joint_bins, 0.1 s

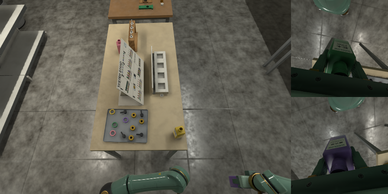R joints 86 43 -68 128 -140 135 33, 379 -167 193, 0 0 -100, 0 100 0, 51. L joints 84 45 -66 128 142 -137 -47, 379 174 193, 0 0 -100, 0 100 0, 51. Torso joints 305. Base. Camera 386 274 1071, 45 5 -89, 4 -100 -3

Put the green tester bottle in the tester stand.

128 128 128 128 128 128 128 103 128 128 128 128 128 128 128 104 128 128 127 128
